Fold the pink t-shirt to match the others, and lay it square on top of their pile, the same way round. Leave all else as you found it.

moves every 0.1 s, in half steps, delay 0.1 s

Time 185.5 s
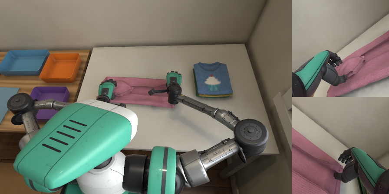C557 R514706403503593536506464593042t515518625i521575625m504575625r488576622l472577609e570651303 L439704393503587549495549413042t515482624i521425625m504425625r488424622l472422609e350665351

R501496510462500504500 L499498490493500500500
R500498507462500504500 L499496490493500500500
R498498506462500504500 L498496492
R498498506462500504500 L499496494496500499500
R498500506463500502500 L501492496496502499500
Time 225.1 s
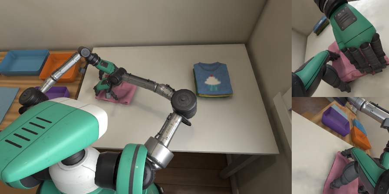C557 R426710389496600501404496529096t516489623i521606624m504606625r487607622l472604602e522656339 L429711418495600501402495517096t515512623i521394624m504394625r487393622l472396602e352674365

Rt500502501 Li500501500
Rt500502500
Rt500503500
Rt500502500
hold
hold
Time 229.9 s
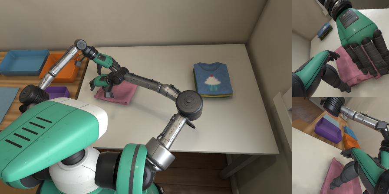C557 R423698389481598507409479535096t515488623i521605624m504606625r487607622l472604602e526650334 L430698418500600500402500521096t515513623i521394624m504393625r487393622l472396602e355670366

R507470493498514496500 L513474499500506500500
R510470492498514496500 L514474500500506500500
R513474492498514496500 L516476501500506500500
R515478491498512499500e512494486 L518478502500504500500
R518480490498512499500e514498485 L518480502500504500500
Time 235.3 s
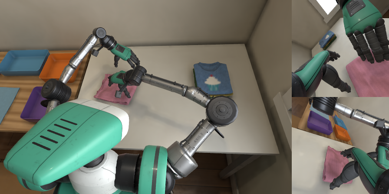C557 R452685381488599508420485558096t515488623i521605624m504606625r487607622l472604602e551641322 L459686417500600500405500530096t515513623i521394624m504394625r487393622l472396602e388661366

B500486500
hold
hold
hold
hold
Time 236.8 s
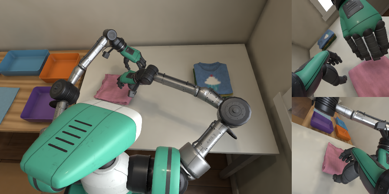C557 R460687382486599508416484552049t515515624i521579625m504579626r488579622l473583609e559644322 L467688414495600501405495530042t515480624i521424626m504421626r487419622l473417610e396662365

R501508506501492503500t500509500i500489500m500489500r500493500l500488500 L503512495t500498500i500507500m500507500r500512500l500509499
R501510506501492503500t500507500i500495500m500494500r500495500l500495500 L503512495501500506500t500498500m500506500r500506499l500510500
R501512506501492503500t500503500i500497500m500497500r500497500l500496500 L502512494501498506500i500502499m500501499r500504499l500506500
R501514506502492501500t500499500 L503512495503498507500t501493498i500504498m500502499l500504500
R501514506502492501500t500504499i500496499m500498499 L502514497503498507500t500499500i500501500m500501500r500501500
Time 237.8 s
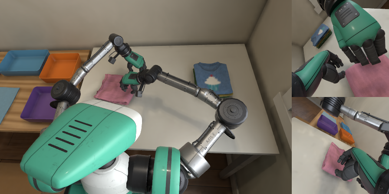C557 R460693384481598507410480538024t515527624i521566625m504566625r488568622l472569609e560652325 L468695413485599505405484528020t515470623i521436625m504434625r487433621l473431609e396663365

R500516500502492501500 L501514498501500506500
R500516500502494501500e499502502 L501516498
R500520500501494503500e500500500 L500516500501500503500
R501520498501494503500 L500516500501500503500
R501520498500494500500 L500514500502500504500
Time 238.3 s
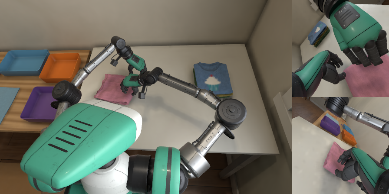C557 R460698385479598507408478532025t515527624i521566625m504567625r488568622l472569609e560654325 L468699413481598506406480528024t515473624i521433625m504434625r487433621l473431609e397665365

R501520498500494500500 L501514498
R500518500e498502503 L501512498501500503500
R500516500502496501500e500498500 L500512500
R500514500e496494502 L500510500501500503500
R500508500500498500500
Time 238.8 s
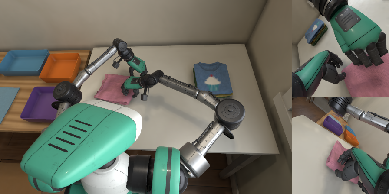C557 R460703385478597507407477528025t515527624i521566625m504567625r488568622l472569609e559654326 L468703413479598506407478528024t515473624i521433625m504434625r487433621l473431609e397666365

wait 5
R498498499
L498498499
hold
hold
hold
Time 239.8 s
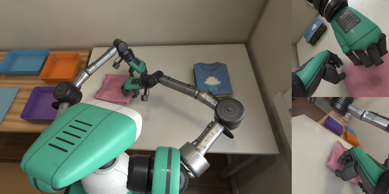C557 R460703385479597506407478528025t515527624i521566625m504567625r488568622l472569609e559654326 L468703413478597506407477528024t515473624i521433625m504434625r487433621l473431609e397666365

R497502498 L499502497
R492508497 L498510496
R488514497 L495516497
R487518498 L494520498
R491522499 L495522497
R496522499 L498524496
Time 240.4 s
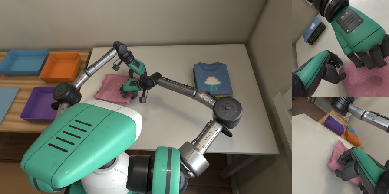C557 R457707384479597506407478528025t515527624i521566625m504567625r488568622l472569609e558655327 L467707412478597506407477528024t515473624i521433625m504434625r487433621l473431609e395668365

R498522499 L498522499
R498520499 L499520502
R498518499 L499516502
R498512499 L498510499
L498506499
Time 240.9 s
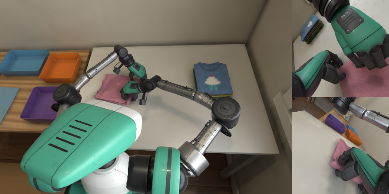C557 R457711384478597506407477528025t515527624i521566625m504567625r488568622l472569609e557656328 L467712412478597506407477528024t515473624i521433625m504434625r487433621l473431609e394671365

Rr500498500l500498500 L497506501
R500506500t500504499i500498499r500495500l500495500 L499506502
R500504500t500506499i500497499m500499500r500495500
hold
Rt500504499 Li500499501
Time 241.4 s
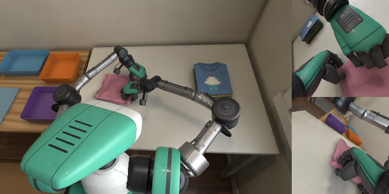C557 R457711384478597506407478528019t515532623i521565625m504566625r488563622l472565609e557656328 L467713412478597506407478528024t515473624i521434625m504434625r487433621l473431609e394671365

Rt500502500r500499500l500499500
R500504500t501500500i500498500
Rt500499500r500499500
Rt500499500i500499500l500499500
Rt500498500r500499500 Li501498501
Rt500498501
Rt500498501 Lt499499501
Rt500500501 Lt500497500i500503500m500502500r500502500l500503500
R497504501t501509498i500494499m500497500 L494504501t500494500i500506500m500504500r500504500l500505500
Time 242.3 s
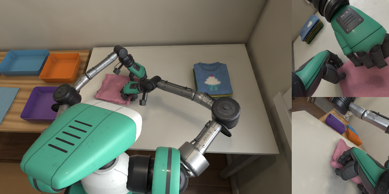C557 R457711384478597507407477528019t515531624i521565625m504566625r488561622l472563609e557656328 L467712412479597506407478528023t515472625i521435626m504434625r487433621l472432609e394671365

R494504501t502519493i500489497m500494498r500499500 Lt500494500i500506500r500504500l500505500
R492502502t503525490i500485496m501492498r500498500l500499500 L493502503t500494500i500506500m500505501r500504500l500505500
R493502503i499487496l500498500 L493502503t500493499i500507499m500505500r500504500l500505500
R493502503i499488496m500494499r500499500 L493502503t500492499i500508499m500506500r500504500l500505500
R492502502t502517493i499487496r500498500l500498500 L493502503i499508499m500507499r500504500l500505500
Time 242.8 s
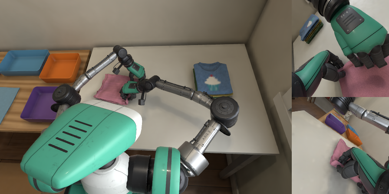C557 R455711385478597506407477528003t516542621i520560624m504561624r488559622l472561609e556656329 L466712412478597506407477528011t515468625i522442626m504441626r487440621l472440609e393671365

R492502502m500494498 L492502502t500498499i499508499m500506499r500504500l500505500
R492502502t502518492i500486495m501493498r500498500l500498500 L492504502i499503499m500507499r500505500l500505500
Rt502519492i500485495r500498500l501498500 Lm500506500r500505500l500505500
Rr500498500 Lm500506499r500505500l500505500
Rt502519491m500493497r500498500l500498500 L499502502m501507499r500505500l501505500
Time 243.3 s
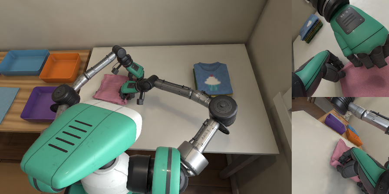C557 R454711385478597507407477528003t517543622i521560625m504560625r488557622l472559609e555656330 L465713412478597507407477528009t515469625i521444626m503447627r487447621l472447609e392671365

Rt502520490i499484494m500492497r500498500l500498500 Lt501485496i500509497m501505497r500506500
L499504502t502474491i499515495m501507496
Lt503467486i499518492m501509494
Rr500498499 Lt503470487
R499506502
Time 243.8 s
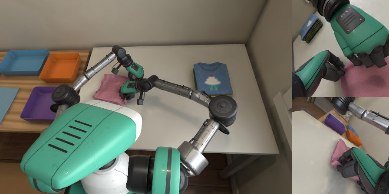C557 R454711385478597507407477528002t517543622i521560625m504560625r487555622l473556609e555655330 L465712413478597507407477528000t517464624i527451624m505449626r487453622l473451609e392671365

Rm500492497 Li493512495
R500504500 Lt502470487
Li494514494
Ri499483494 Li497517492m500510495
Rl500499500 Lt503472487
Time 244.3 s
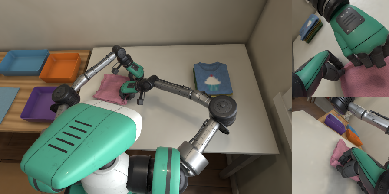C557 R454711385478597507407477528002t516543622i520560625m504560625r487555622l473556609e555656330 L465713412478597506407477528000t516462624i520448626m505449626r487453622l473451609e392671365

Rt502521490i500483494m501492497
Li495516493m500511495
L497504501t501471487
Rm500491497r500498500 Li496517492
Li501519492
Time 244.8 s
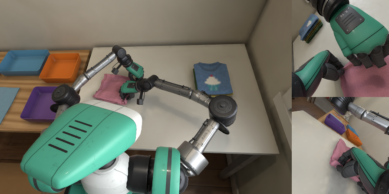C557 R454711385478597507407477528002t517542622i521560626m504559625r487554622l472555609e555656330 L464713412478597507407477528000t515461623i519447626m503451626r487453621l473451609e392671365

Lm502510495
Ri499483493l500499500 Lt502472487
Li498520492
hold
R500500500 L500498500t502472487
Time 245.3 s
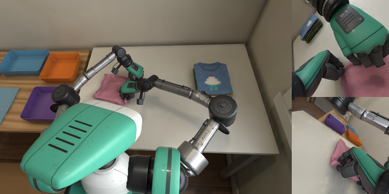C557 R454711385478597507407477528002t517542622i522559625m503559625r487554622l472555609e555656330 L464713413478597507407477528000t516461624i521448626m502453625r487453621l473451609e392671365

R503492499 L502490501499500497500t503471486i498520491
R504484498498498499500t501522489 L502482501
R506478499 L502476501498498496500
R506472499499498497500 L503472499499498494500m503509496
R508470498 L504470501499500494500
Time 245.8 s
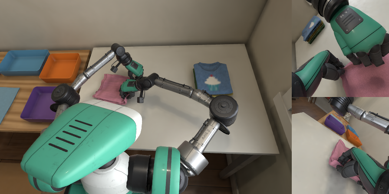C557 R455707385479598506406478527002t517542622i522559625m503559625r487553622l472554609e556654329 L465708413481598505406480527000t516461624i521447626m503452626r487453621l473451609e392670365

R508468498499498497500 L504468501499500494500
R510468499498496496500 L507466500499498494500m499510494
R510466499498496496500 L507464500497496493500
R513464499499496494500 L507462500497494493500
R513464499499494494500 L507460500498494492500
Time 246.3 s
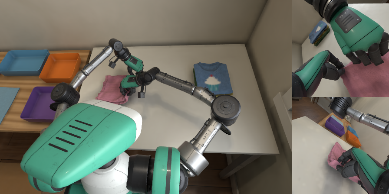C557 R458699385482598504405482525002t517542622i522559625m503559625r487553622l472554609e556651328 L467700413486599503404486525000t518461624i521447626m507452626r487453621l473451609e393667365

R516464498499494494500 L507460500498494492500
R516464498499494494500 L509460501498494492500
R517462499499494494500 L509460501498494492500e499482497
R517464497497492493500 L510462499499492490500
R518466498497492493500 L509466501499492490500
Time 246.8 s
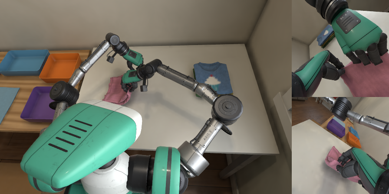C557 R462690384487599502403487519002t517542622i522559625m503558625r487553622l472554609e556648327 L469690413494600502402493520000t518461624i521447626m507452626r487453621l473451609e393664365

R518468498499492494500 L510468499497492491500
R520470499499492494500 L509468501498490492500
R521470497499490494500 L510470499498490492500
R521470497499490494500 L508472498499490490500
R520474499499490494500 L508476498498492492500
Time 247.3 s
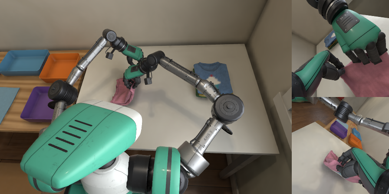C557 R467683384491600501401491513002t517542622i522559625m503558625r487553622l472554609e556646326 L472683413501600500401501513000t518461624i521447626m507452626r487453621l473451609e393662365

R520476499499490494500 L507478500500492493500
R518478498499492494500 L510478499500492493500
R518478498501492496500 L507480500500492493500
R517482497501494496500 L507484500499494494500
R516484498499494497500 L506486499501494496500
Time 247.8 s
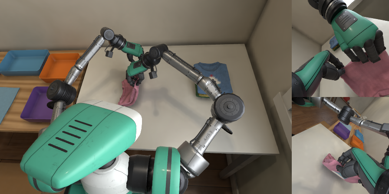C557 R472677384496600500400496505002t517542622i522559625m503558625r487553622l472554609e555644326 L474677413507600499400507505000t518461624i521447626m507452626r487453621l473451609e392662364

R510490499499496497500 L506490499499496497500
hold
hold
hold
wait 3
R511490498500496500500 L503492499501496498500
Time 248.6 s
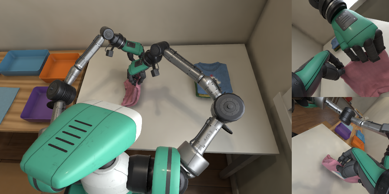C557 R474676384497600500400497503002t518542622i522559625m503558625r487553622l472554609e555644326 L475676413509600499400509503000t518461624i521447626m507452626r487453621l473451609e392661364

R521478497499492497500 L507484497501494496500
R528470497501488496500 L511478498502492494500
R528470497501486496500 L511476498502490494500e494488498
R532470499501486496500 L511476498502490494500
R533468497501486496500 L511474498500488493500
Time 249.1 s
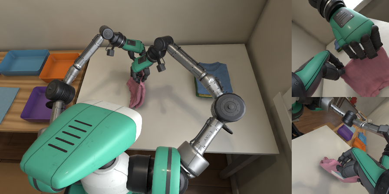C557 R480670383499600500400499495002t518542622i522559625m503558625r487553622l472554609e555642325 L477671413512599501401512497000t518461624i521447626m507452626r487453621l473451609e391660364

R533468497499484494500 L514476497500488493500
R534470499499484494500 L514474497500486493500
R536472500500482493500 L514474497500486493500
R536474500502482494500 L514474497501486491500
R533478500503482492500 L514476497503486492500
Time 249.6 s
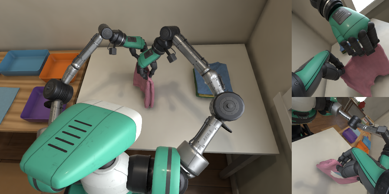C557 R490662384504600501402504479002t518542622i522559625m503558625r487553622l472554609e553640326 L481665413519598503403519485000t518461624i521447626m507452626r487453621l473451609e389658364

R533482500502482489500 L512480496503486492500
R535484501503482488500 L511484498503484492500
R537486502506482487500e491496506 L512486496501484491500
R536488504506482487500 L512488496503482492500
R536490504504482486500 L512488496503482492500e485490497
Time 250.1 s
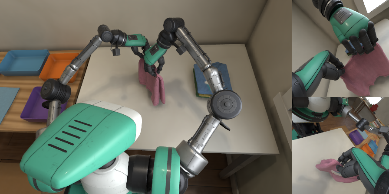C557 R499659385513599506408514464002t518542622i522559625m503558625r487553622l472554609e550638327 L485660412525597507408526472000t518461624i521447626m507451626r487453621l473451609e387658363

R536490504505482484500 L512490496504482493500
R533490505505482484500 L511490498504482493500
R532490506507482486500 L512492496504482493500
R529490507507482486500 L512492496504482491500
R527490506507482486500 L510492495504480491500
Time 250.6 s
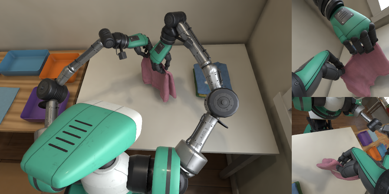C557 R508656387523596514417527451002t518542622i522559625m503558625r487554622l472554609e548636328 L489658411529594515415533459000t518461624i521447626m507451626r487453621l473451609e384656363

R523490505508482484500 L509492497504480493500
R520490506513484484500 L508490495504480493500
R520490506514486485500e499478487 L508492495504482493500
R520490506514486485500e502482487 L508492495505482492500
R518490505514486483500e500484488 L508490495505480492500
